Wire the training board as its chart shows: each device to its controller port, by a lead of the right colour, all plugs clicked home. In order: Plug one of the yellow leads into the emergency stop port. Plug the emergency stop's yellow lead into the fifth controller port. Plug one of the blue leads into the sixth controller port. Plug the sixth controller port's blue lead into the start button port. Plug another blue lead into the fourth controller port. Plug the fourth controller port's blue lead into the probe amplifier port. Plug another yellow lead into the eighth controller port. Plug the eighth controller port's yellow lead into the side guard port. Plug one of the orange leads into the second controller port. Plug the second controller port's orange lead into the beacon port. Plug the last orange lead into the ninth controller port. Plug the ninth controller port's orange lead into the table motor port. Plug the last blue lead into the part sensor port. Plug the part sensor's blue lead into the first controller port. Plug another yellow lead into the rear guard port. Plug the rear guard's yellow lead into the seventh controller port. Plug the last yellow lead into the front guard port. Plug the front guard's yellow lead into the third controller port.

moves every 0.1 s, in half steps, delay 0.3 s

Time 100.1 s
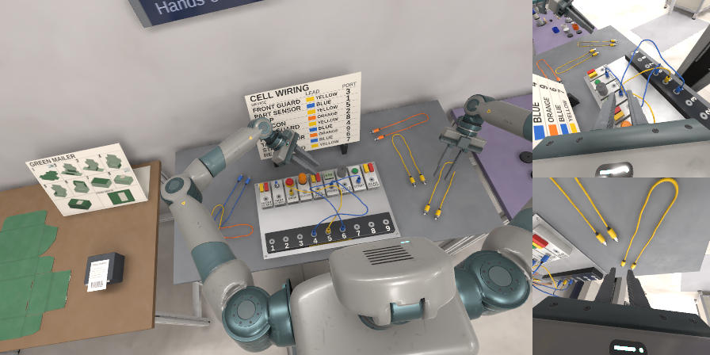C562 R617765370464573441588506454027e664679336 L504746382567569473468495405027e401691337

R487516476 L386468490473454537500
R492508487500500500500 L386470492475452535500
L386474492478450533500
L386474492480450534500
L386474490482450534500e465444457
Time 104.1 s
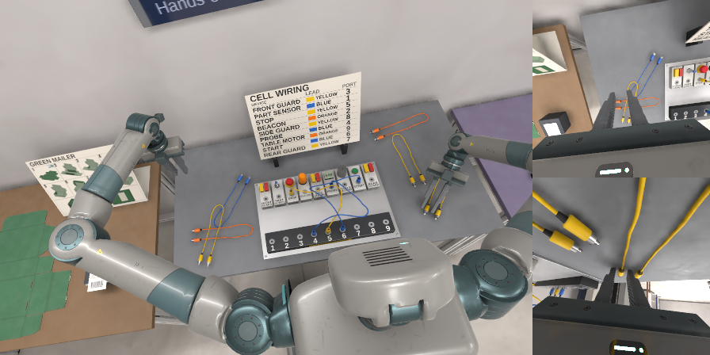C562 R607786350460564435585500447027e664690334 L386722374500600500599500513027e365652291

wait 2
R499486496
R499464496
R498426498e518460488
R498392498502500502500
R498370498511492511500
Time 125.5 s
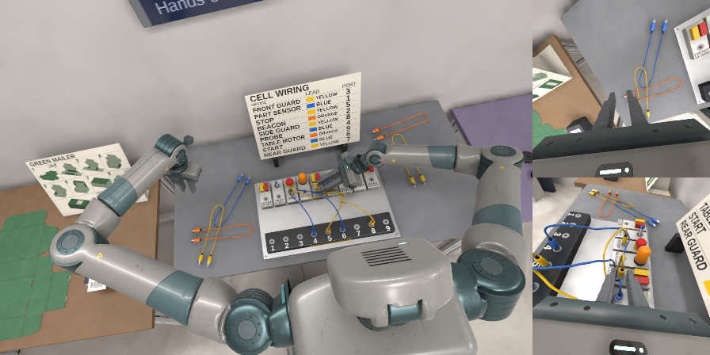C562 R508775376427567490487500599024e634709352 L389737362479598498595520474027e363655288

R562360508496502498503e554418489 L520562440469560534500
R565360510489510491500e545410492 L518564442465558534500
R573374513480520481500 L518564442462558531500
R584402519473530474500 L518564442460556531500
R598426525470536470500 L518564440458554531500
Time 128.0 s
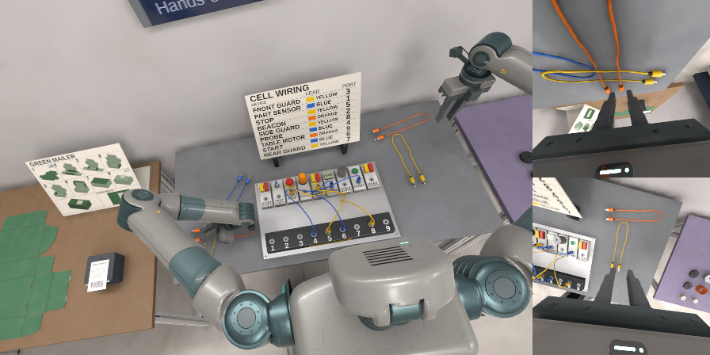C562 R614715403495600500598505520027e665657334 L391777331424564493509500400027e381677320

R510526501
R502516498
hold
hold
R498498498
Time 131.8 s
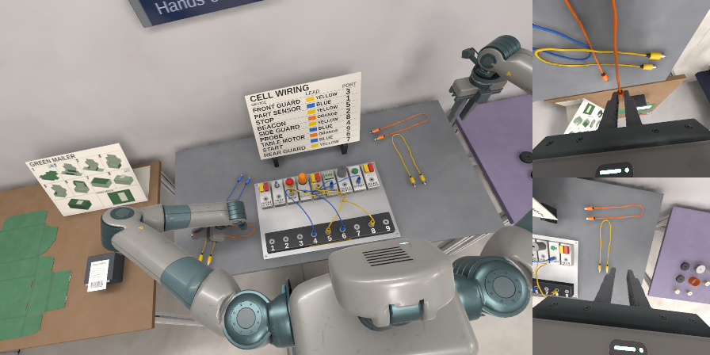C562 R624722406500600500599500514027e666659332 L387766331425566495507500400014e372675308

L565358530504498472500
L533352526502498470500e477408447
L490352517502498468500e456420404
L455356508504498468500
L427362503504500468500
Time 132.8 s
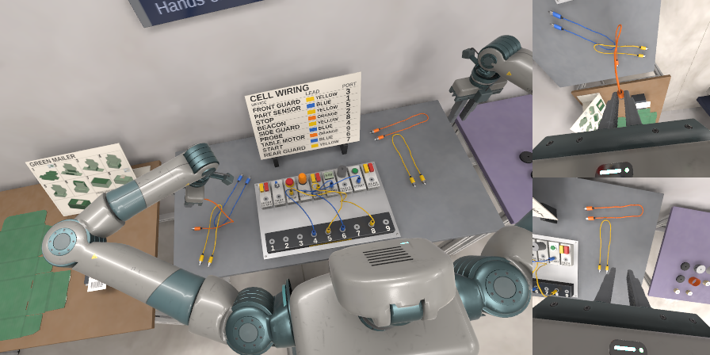C562 R624722406500600500599500514027e666659332 L398708340455589498508502400014e364648286

L472426498502500486500e501478476
L478430499502500488500e504474482
L484432498502500488500e506472487
R500498498 L486430498502500488500e507474493
L492430497502500488500e509470495
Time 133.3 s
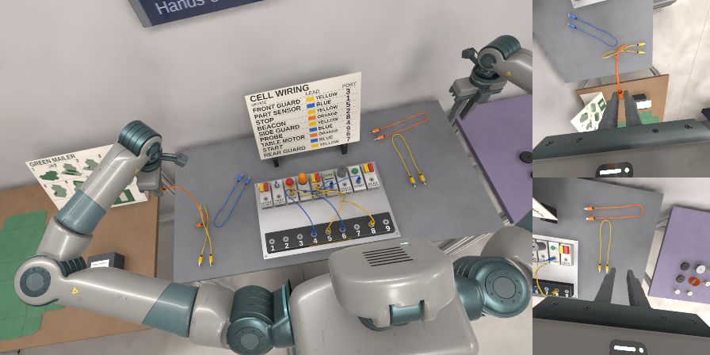C562 R624722406500600500599500514027e666659332 L386688341470595500509502400014e361643271

L494430497502498488500e511464495
L496430498502498488500e512462498
L498428498502500488500e512464500
L500434498502500488500e514462500
L502440496501500490500e514464498
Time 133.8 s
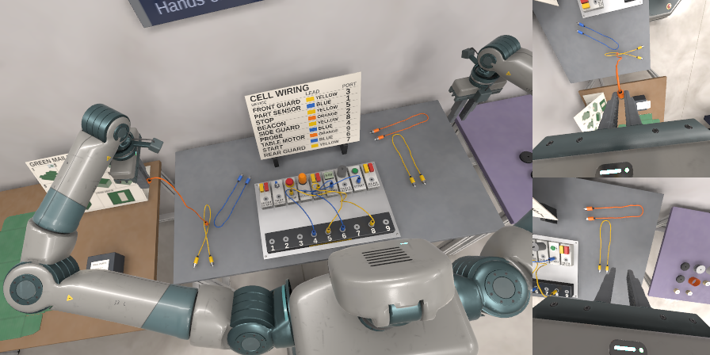C562 R624722406500600500599500514027e666659332 L383673341479598501509502400014e362637268

L501460496e510474499
Le506486501
hold
hold
hold
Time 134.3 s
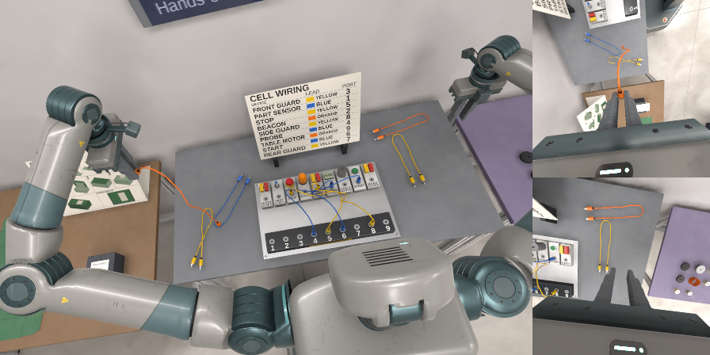C562 R624722406500600500599500514027e666659332 L383660341488599501510503401014e365630267

hold
hold
hold
hold
hold
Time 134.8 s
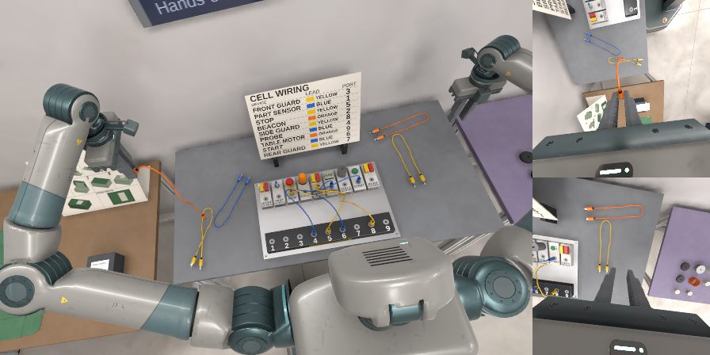C562 R624722406500600500599500514027e666659332 L383659341488599501510503401014e365629267

hold
hold
hold
hold
hold
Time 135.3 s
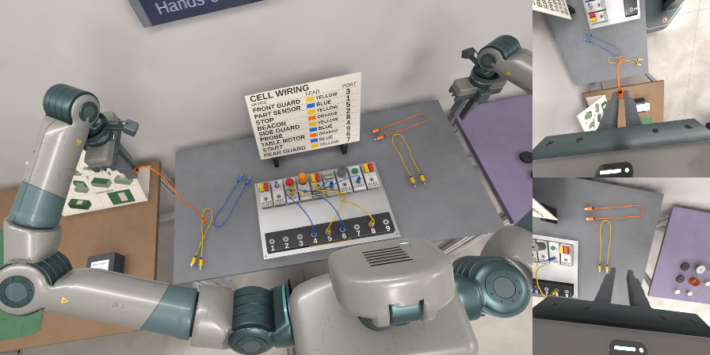C562 R624722406500600500599500514027e666659332 L383659341488599501510503401014e365629267

hold
hold
hold
hold
hold
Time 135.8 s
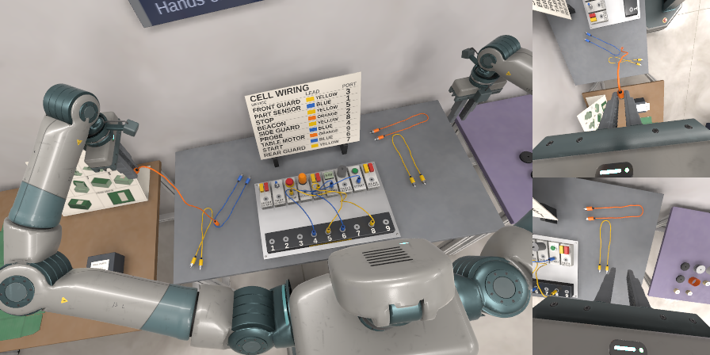C562 R624722406500600500599500514027e666659332 L383659341488599501510503401014e365629267

hold
hold
hold
hold
hold
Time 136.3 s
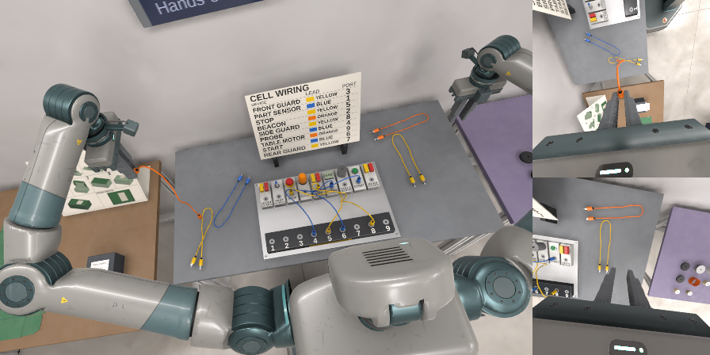C562 R624722406500600500599500514027e666659332 L383659341488599501510503401014e365629267

hold
hold
hold
hold
hold
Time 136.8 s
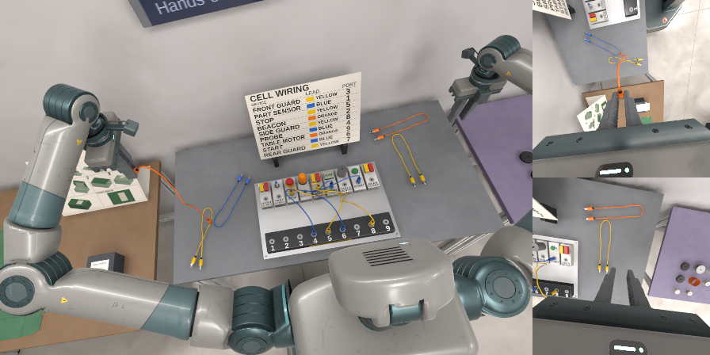C562 R624722406500600500599500514027e666659332 L383659341488599501510503401014e365629267

hold
hold
hold
hold
hold
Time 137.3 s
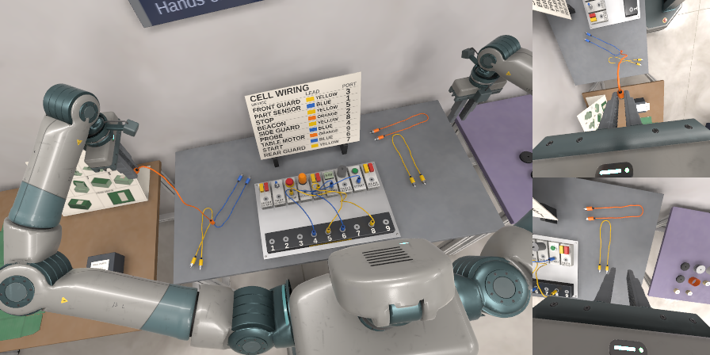C562 R624722406500600500599500514027e666659332 L383659341488599501510503401014e365629267

hold
hold
hold
hold
hold
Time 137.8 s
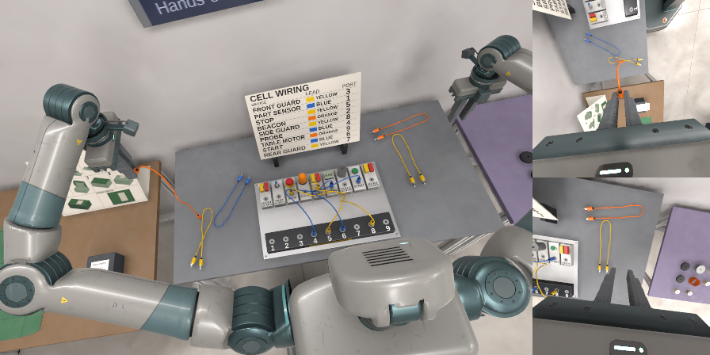C562 R624722406500600500599500514027e666659332 L383659341488599501510503401014e365629267

hold
hold
hold
hold
hold
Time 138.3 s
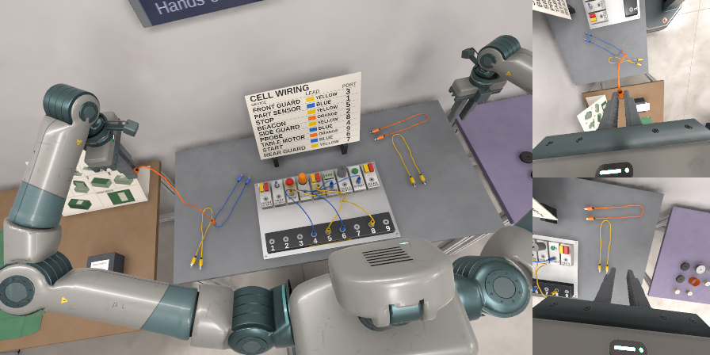C562 R624722406500600500599500514027e666659332 L383659341488599501510503401014e365629267

hold
hold
hold
hold
hold
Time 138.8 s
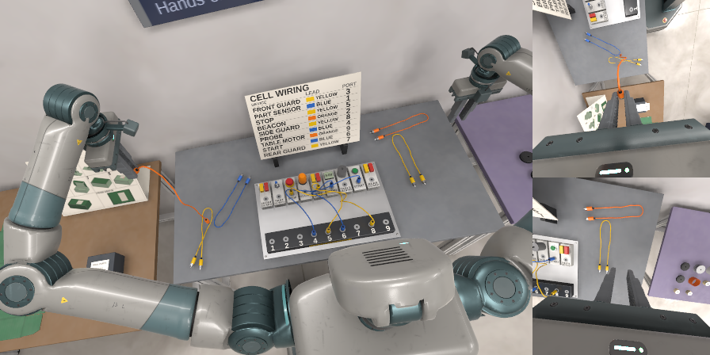C562 R624722406500600500599500514027e666659332 L383659341488599501510503401014e365629267

hold
hold
hold
hold
hold
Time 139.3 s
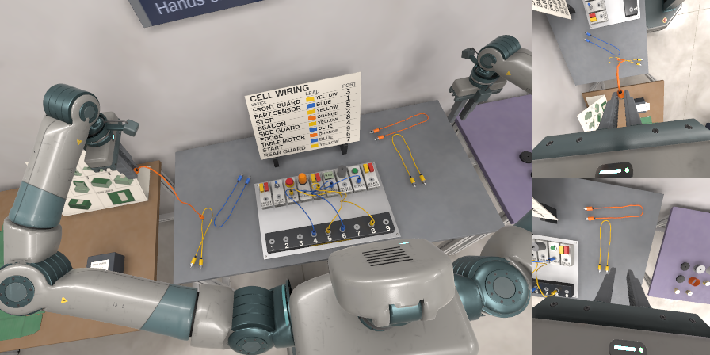C562 R624722406500600500599500514027e666659332 L383659341488599501510503401014e365629267

hold
hold
hold
hold
hold
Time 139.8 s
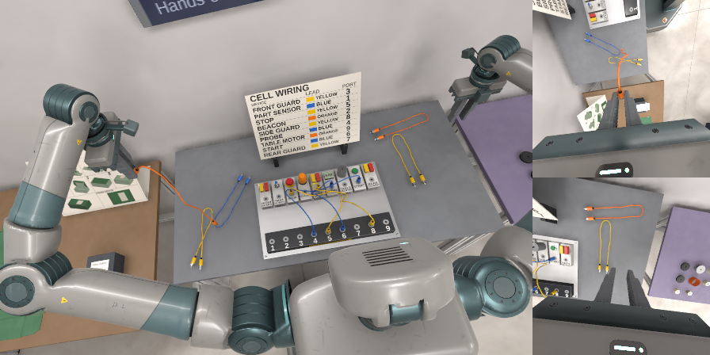C562 R624722406500600500599500514027e666659332 L383659341488599501510503401014e365629267

hold
hold
hold
hold
hold
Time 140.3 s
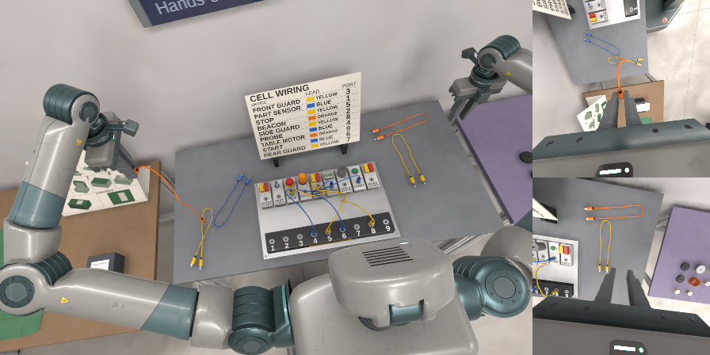C562 R624722406500600500599500514027e666659332 L383659341488599501510503401014e365629267

hold
hold
hold
hold
hold
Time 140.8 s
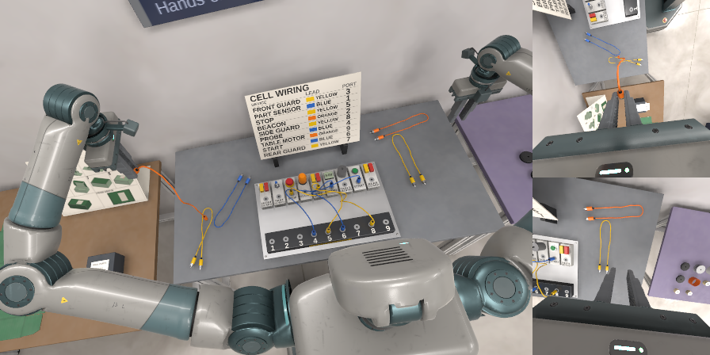C562 R624722406500600500599500514027e666659332 L383659341488599501510503401014e365629267

hold
hold
hold
hold
hold
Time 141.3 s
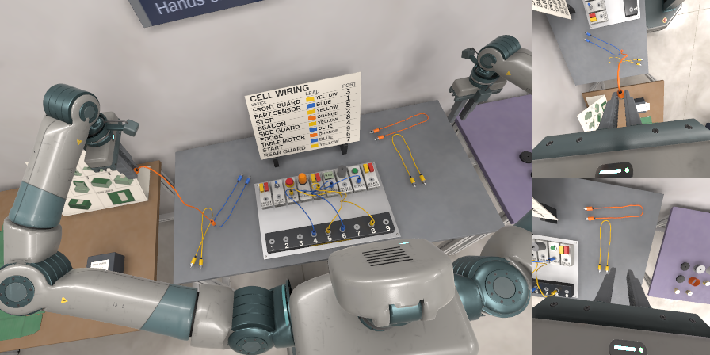C562 R624722406500600500599500514027e666659332 L383659341488599501510503401014e365629267

hold
hold
hold
hold
hold
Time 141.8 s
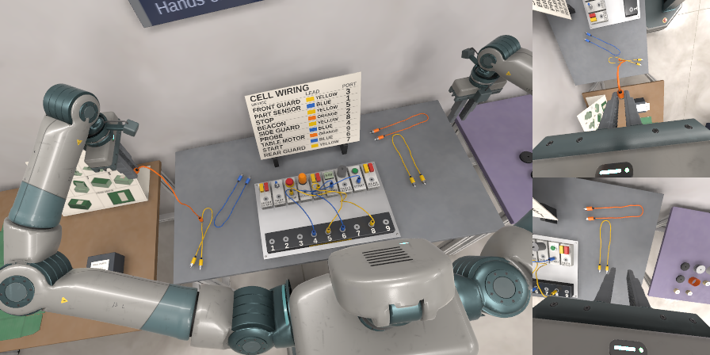C562 R624722406500600500599500514027e666659332 L383659341488599501510503401014e365629267

hold
hold
hold
hold
hold
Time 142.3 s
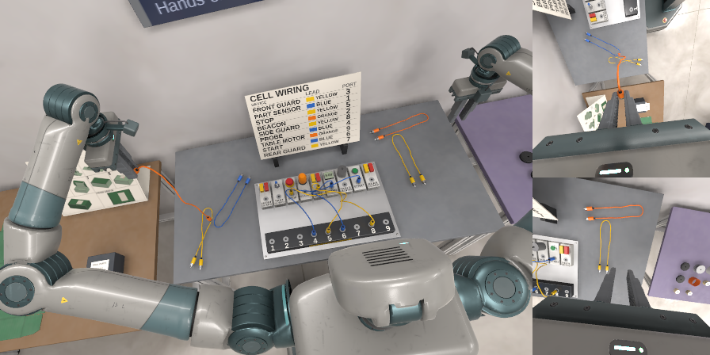C562 R624722406500600500599500514027e666659332 L383659341488599501510503401014e365629267

hold
hold
hold
hold
hold
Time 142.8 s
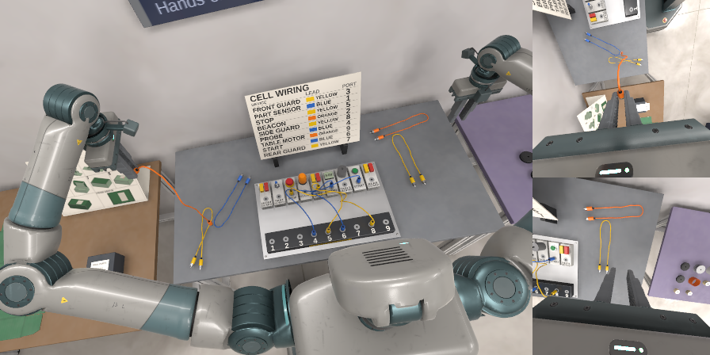C562 R624722406500600500599500514027e666659332 L383659341488599501510503401014e365629267

hold
hold
hold
hold
hold
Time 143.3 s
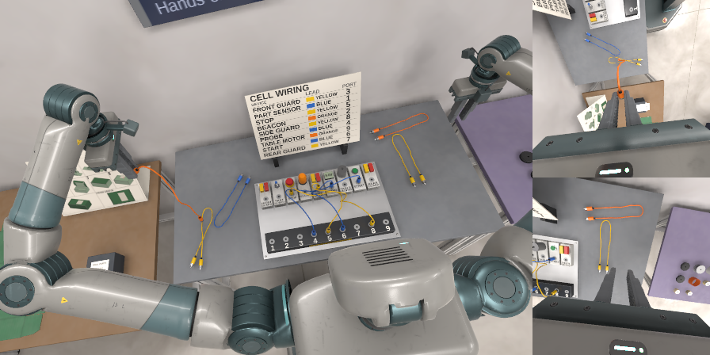C562 R624722406500600500599500514027e666659332 L383659341488599501510503401014e365629267

hold
hold
hold
hold
hold
